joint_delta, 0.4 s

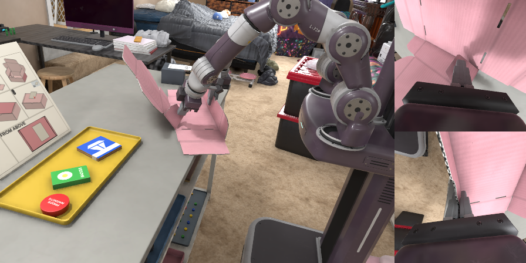R joints -17 25 28 86 -15 36 93, 489 -90 844, 13 -12 -98, 89 44 7, 7. L joints -2 25 30 89 65 25 -28, 555 91 859, 39 -39 -83, -37 76 -53, 0. Torso joints 611. Base. Camera 287 979 1283, 20 -86 -47, -96 -27 10

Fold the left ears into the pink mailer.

R502502498499508502491493 L567461517531494578454500
